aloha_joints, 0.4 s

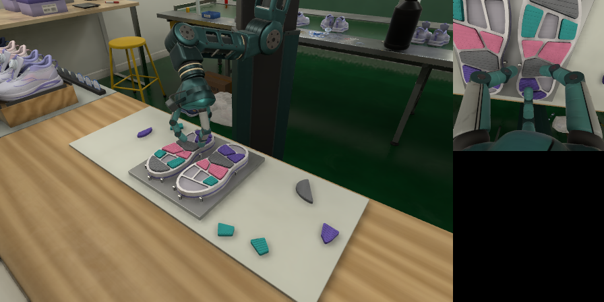R joints 67 9 95 43 -94 99, 304 -313 892, 8 -6 -99, -94 -34 -5, 45, tips 0 -30 153, 27 16 153, -26 15 153. Torso joints 785. Base. Camera 934 -347 1300, -79 15 -59, 19 98 -1
[1.162, 0.161, 1.658, 0.745, -1.647, 1.725, 0.30, 0.000, -0.030, 0.153, 0.027, 0.016, 0.153, -0.026, 0.015, 0.153, 0.785, 0.000, 0.000, 0.000]

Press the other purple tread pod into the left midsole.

[1.158, 0.159, 1.620, 0.744, -1.608, 1.692, 0.30, 0.000, -0.030, 0.152, 0.027, 0.016, 0.153, -0.026, 0.015, 0.153, 0.785, 0.000, 0.000, 0.000]
